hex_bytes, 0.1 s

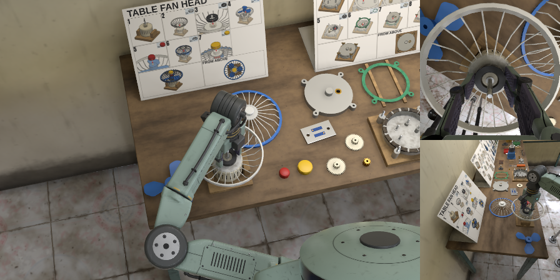R 25 1375 707, 0 100 0, 66 0 75, 51. Base. Camera 1488, -1 88 48, 100 2 0

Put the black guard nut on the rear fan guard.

8018027FB800803A82A34800800800
